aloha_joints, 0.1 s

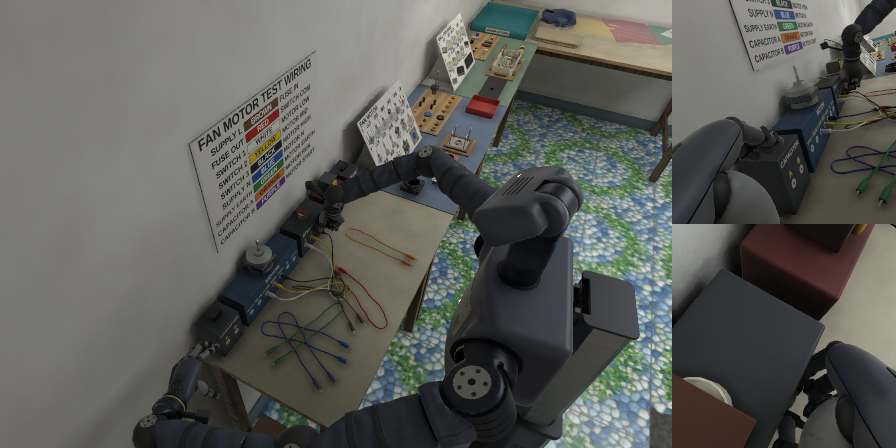R joints 83 48 -114 72 -105 57 -45, 630 -386 42, 30 40 -87, -4 -90 -43, 1, tips 14 35 106, 19 56 108, 7 46 62, -10 44 55, -22 42 51. L joints 64 31 -56 28 132 -85 -76, 637 243 153, -16 -58 -80, -44 77 -47, 96, tips 15 12 123, 21 -106 124, 4 -106 125, -13 -107 122, -28 -104 102. Torso joints 735. Camera 187 613 1166, 25 -66 -70, -93 -37 1
[1.123, 0.547, -0.981, 0.482, 2.309, -1.490, -1.319, 1.00, 0.015, 0.012, 0.123, 0.021, -0.106, 0.124, 0.004, -0.106, 0.125, -0.013, -0.107, 0.122, -0.028, -0.104, 0.102, 1.453, 0.834, -1.982, 1.248, -1.838, 0.991, -0.780, 0.01, 0.014, 0.035, 0.106, 0.019, 0.056, 0.108, 0.007, 0.046, 0.062, -0.010, 0.044, 0.055, -0.022, 0.042, 0.051, 0.735]

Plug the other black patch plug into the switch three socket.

[1.122, 0.550, -0.980, 0.486, 2.310, -1.490, -1.319, 1.00, 0.015, 0.012, 0.123, 0.021, -0.106, 0.124, 0.004, -0.106, 0.125, -0.013, -0.107, 0.122, -0.028, -0.104, 0.102, 1.455, 0.838, -1.984, 1.261, -1.843, 0.992, -0.777, 0.00, 0.020, 0.056, 0.094, 0.023, 0.036, 0.093, 0.007, 0.046, 0.062, -0.010, 0.044, 0.055, -0.022, 0.042, 0.051, 0.735]
